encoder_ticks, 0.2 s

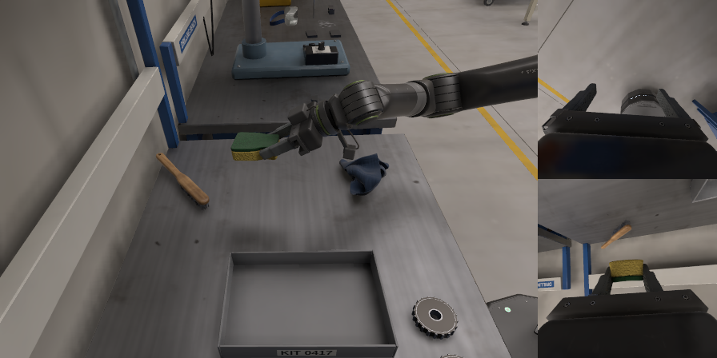R joints 25 62 80 14 -71 -128, 588 -714 1106, 49 -70 -52, 82 58 0, 49. L joints 44 9 54 10 -97 5, 641 234 840, 0 0 -100, 0 -100 0, 110. Torso joints 769. Camera 1010 -242 1547, -50 -57 -65, -72 69 -5
2331,2749,2955,2210,1244,588,49,2546,2146,2664,2164,947,2108,110,769

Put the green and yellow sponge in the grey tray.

2413,2758,2796,2272,1346,459,47,2546,2146,2664,2164,947,2108,110,769
